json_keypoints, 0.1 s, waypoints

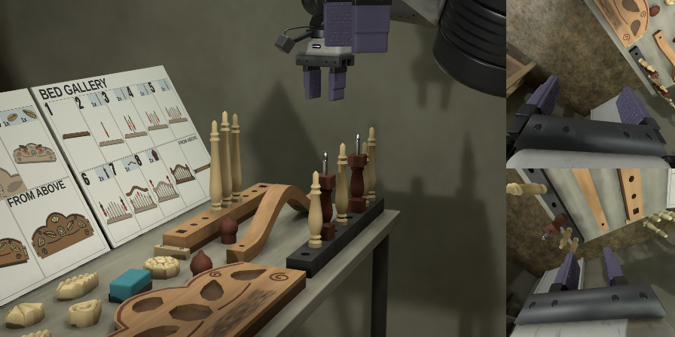R 323 -605 234, 0 0 -100, 64 -77 0, 41. L 442 -77 364, 0 0 -100, 0 -100 0, 94. Base. Camera 729 793 419, -18 -96 -22, -98 19 -1
{"right": {"points": [323.3, -606.0, 353.6, 304.1, -582.0, 233.7, 342.8, -628.9, 233.5]}, "left": {"points": [442.2, -76.8, 484.4, 442.2, -133.9, 364.4, 442.2, -19.9, 364.3]}, "base": [0.0, 0.0, 0.000]}

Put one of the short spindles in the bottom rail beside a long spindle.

{"right": {"points": [252.9, -602.0, 333.6, 234.6, -579.4, 213.6, 271.1, -624.3, 213.5]}, "left": {"points": [441.8, -76.5, 483.5, 441.8, -133.5, 363.5, 441.8, -19.5, 363.5]}, "base": [0.2, 0.3, 0.000]}
